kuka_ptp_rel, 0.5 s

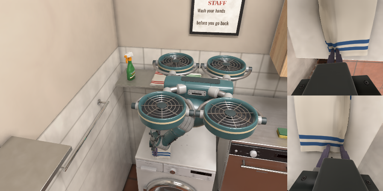R joints 0 -4 1 78 -4 -78 -99, 259 -182 869, 0 1 -100, 99 15 0, 33. L joints 29 -1 -80 59 31 -68 -15, 232 -8 869, 0 -1 -100, -99 -14 0, 4. Torso joints 785. Camera -40 1141 2225, 23 -79 -56, -97 -25 -5

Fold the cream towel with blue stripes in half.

R: PTP_REL {A1 -1.38, A2 -0.19, A3 -0.69, A4 7.73, A5 -0.49, A6 -6.65, A7 0.24}
R: GRIP(18.0)
L: PTP_REL {A1 0.00, A2 -0.05, A3 0.00, A4 -0.09, A5 0.00, A6 0.05, A7 -0.02}
L: GRIP(5.5)
